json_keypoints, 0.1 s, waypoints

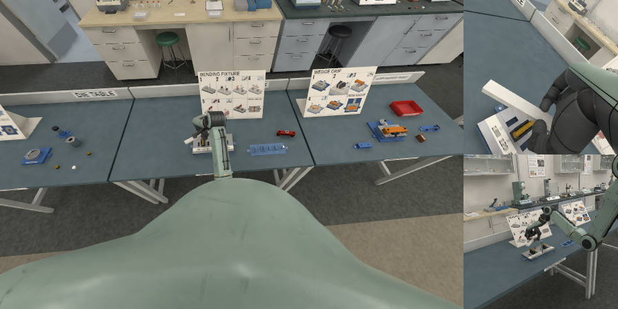R 607 228 132, -1 9 -100, 77 63 5, 6, tips 22 37 128, 24 71 130, 8 54 76, -14 51 67. Camera 96 6 834, 49 5 -87, 10 -100 0
{"arm": {"points": [608.0, 216.9, 251.7, 596.7, 219.3, 131.5, 616.9, 235.9, 132.8], "thumb": [22.1, 37.5, 128.1], "index": [24.3, 71.5, 130.3], "middle": [8.1, 53.9, 75.9], "ring": [-13.5, 51.2, 67.1]}}

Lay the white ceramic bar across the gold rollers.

{"arm": {"points": [621.8, 169.0, 253.5, 613.6, 175.6, 133.5, 631.6, 184.5, 134.5], "thumb": [23.3, 47.8, 123.9], "index": [26.1, 61.2, 125.0], "middle": [8.1, 53.1, 76.5], "ring": [-13.5, 51.3, 67.1]}}
